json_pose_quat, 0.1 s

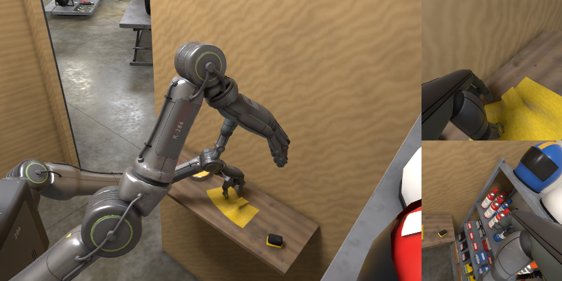R 710 14 630, 0 0 -100, 100 0 0, 114, tips 18 -13 147, 25 124 148, 5 125 149, -15 125 145, -33 123 122. L 809 473 39, 4 -8 -100, -85 -52 1, 34, tips 18 -20 148, 18 -92 149, 7 -52 89, -11 -47 78, -25 -46 71. Camera 550 -547 1081, 11 80 -59, 99 -10 6
{"right": {"position": [0.710, 0.014, 0.630], "rotation": [0.000, -0.707, -0.707, 0.001], "gripper": 0.114, "thumb": [0.018, -0.013, 0.147], "index": [0.025, 0.124, 0.148], "middle": [0.005, 0.125, 0.149], "ring": [-0.015, 0.125, 0.145], "little": [-0.033, 0.123, 0.122]}, "left": {"position": [0.809, 0.473, 0.039], "rotation": [0.024, 0.871, -0.490, 0.037], "gripper": 0.034, "thumb": [0.018, -0.020, 0.148], "index": [0.018, -0.092, 0.149], "middle": [0.007, -0.052, 0.089], "ring": [-0.011, -0.047, 0.078], "little": [-0.025, -0.046, 0.071]}}

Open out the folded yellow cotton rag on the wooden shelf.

{"left": {"position": [0.811, 0.484, 0.029], "rotation": [0.027, 0.832, -0.553, 0.035], "index": [0.018, -0.091, 0.149], "ring": [-0.012, -0.047, 0.078], "little": [-0.025, -0.047, 0.071]}}
